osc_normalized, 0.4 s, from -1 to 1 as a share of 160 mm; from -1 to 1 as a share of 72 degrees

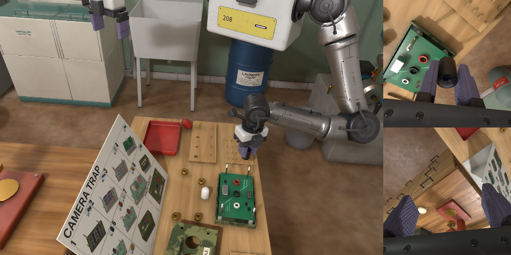R 409 -299 472, 0 0 -100, 0 100 0, 94. L 298 164 135, -1 0 -100, -82 57 1, 27. Base. Camera 1013 372 803, -67 -40 -63, -55 84 4

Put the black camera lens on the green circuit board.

[0.000, 0.000, 0.000, 0.000, 0.000, 0.000, -1.00, 0.511, 0.159, -0.079, 0.002, -0.001, 0.486, 0.58, 0.000, 0.000, 0.000]
